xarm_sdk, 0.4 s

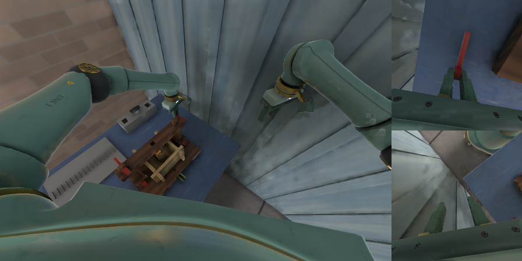R 474 -199 232, 0 0 -100, -57 82 0, 45. L 570 203 51, 0 1 -100, -92 40 0, 13. Base. Camera 119 12 612, 54 9 -84, 17 -99 0
right.set_servo_cartesian([473.6, -198.9, 232.1, 179.9, 0.0, -145.5])
right.set_gripper_position(345)
left.set_servo_cartesian([569.5, 203.4, 51.3, -179.9, 0.4, -113.7])
left.set_gripper_position(100)
base.move(0.0, 0.0, 0.0)

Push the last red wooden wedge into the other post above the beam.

right.set_servo_cartesian([473.4, -198.9, 232.3, 179.8, 0.0, -145.6])
left.set_servo_cartesian([566.8, 201.8, 158.9, -180.2, 0.1, -115.6])
left.set_gripper_position(0)
base.move(0.1, 0.0, 0.0)
